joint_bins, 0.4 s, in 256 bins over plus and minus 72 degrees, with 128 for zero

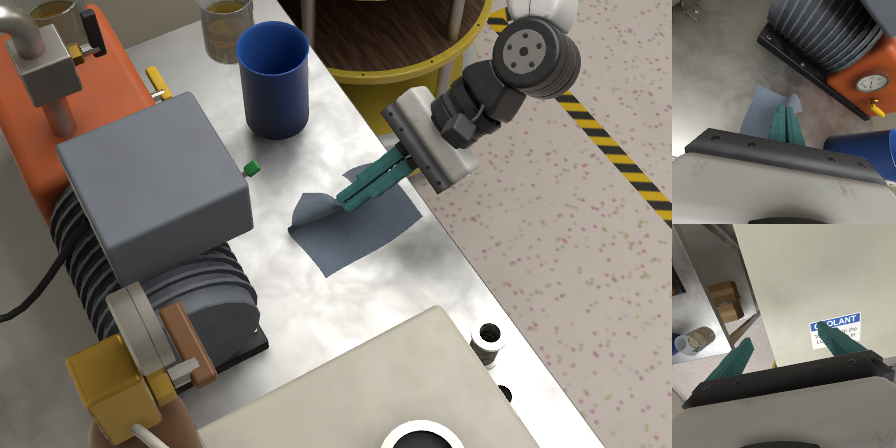R joints -34 21 1 93 -8 71 38, 503 96 260, 0 0 -100, 0 -100 0, 110. L joints 86 54 29 65 28 54 -73, 478 752 58, 73 -15 -66, 13 -93 36, 2. Camera 772 1207 890, -27 -45 -85, -87 49 1

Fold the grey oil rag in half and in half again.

128 128 128 128 128 128 128 255 125 140 125 108 126 140 133 1
